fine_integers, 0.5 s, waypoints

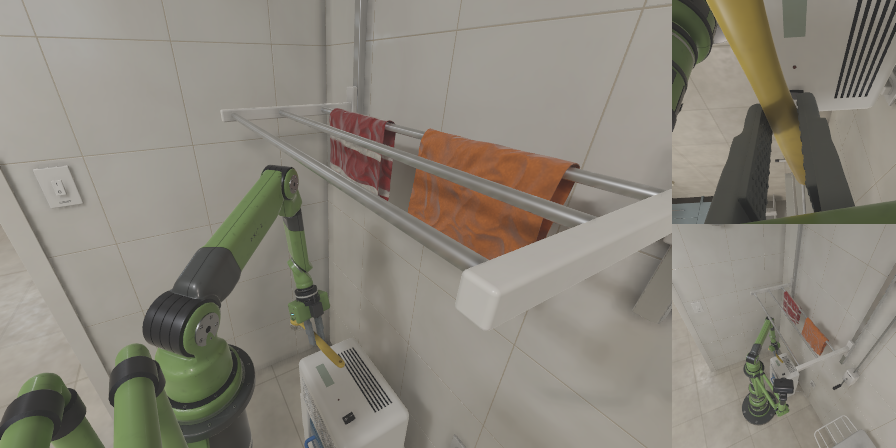R 286 172 711, 3 -37 -93, 98 19 -5, 20. Camera 43 -399 1416, 42 78 -46, 88 -47 0
28620,17227,71134,17999,22142,-4033,2017

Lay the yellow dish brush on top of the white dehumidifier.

36441,11122,63419,20697,21314,-2486,0
